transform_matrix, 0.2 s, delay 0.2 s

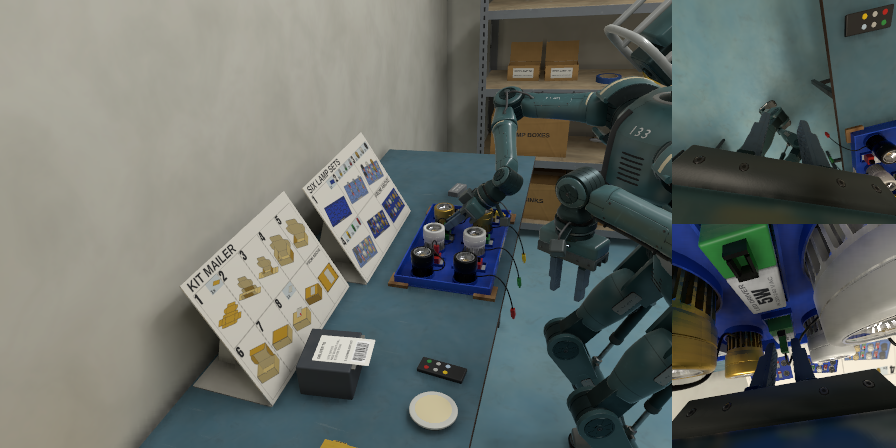R 500 -160 856, 70 -19 -69, 26 96 0, 21. L 310 335 980, 0 0 -100, 70 -71 0, 39. Base. Camera 576 1215 1605, 16 -87 -47, -99 -13 -10
right matrix: -0.664 0.262 0.700 0.500 0.182 0.965 -0.189 -0.160 -0.725 0.002 -0.688 0.856; gripper: 0.021
left matrix: 0.710 0.704 0.002 0.310 0.704 -0.710 0.001 0.335 0.002 0.000 -1.000 0.980; gripper: 0.039
base: 0.000 0.000 0.000

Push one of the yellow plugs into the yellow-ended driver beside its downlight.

right matrix: -0.727 0.263 0.634 0.479 0.198 0.965 -0.172 -0.157 -0.657 0.000 -0.754 0.890
left matrix: 0.711 0.704 0.000 0.310 0.704 -0.711 0.002 0.335 0.001 -0.001 -1.000 0.979
